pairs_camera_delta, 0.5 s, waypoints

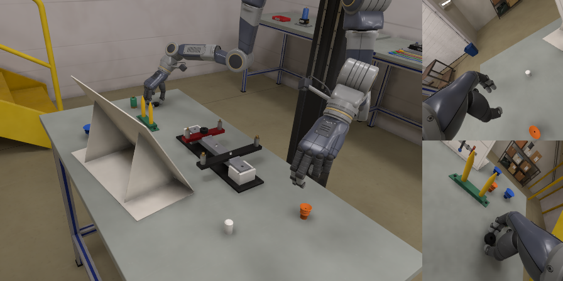R -243 -165 1507, -4 87 50, -78 28 -56, 28, tips 15 24 124, 23 68 125, 6 66 126, -10 40 66, -22 39 60. L 212 78 768, -5 87 50, 68 -34 65, 44, tips 15 -17 124, 23 -76 126, 6 -76 125, -10 -40 66, -21 -39 59. Base. Camera 635, 5 -87 -50

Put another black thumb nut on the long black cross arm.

R: position x=+0 y=+0 z=+0 rotation rx=+0.1 ry=-0.1 rz=+0.2 grip=-21 thumb thumb_x=+1 thumb_y=+12 thumb_z=-3 index index_x=-1 index_y=-7 index_z=-2 middle middle_x=+0 middle_y=-8 middle_z=-2 ring ring_x=+0 ring_y=+1 ring_z=-1 little little_x=+0 little_y=+0 little_z=-2 | L: position x=+0 y=+0 z=+0 grip=+1 thumb thumb_x=+0 thumb_y=-1 thumb_z=+0 index index_x=+1 index_y=+0 index_z=+0 middle middle_x=+0 middle_y=+0 middle_z=+0 ring ring_x=+0 ring_y=+0 ring_z=+0 little little_x=+0 little_y=+0 little_z=-1 | base forward=+0 left=+0 turn_left=+0.0
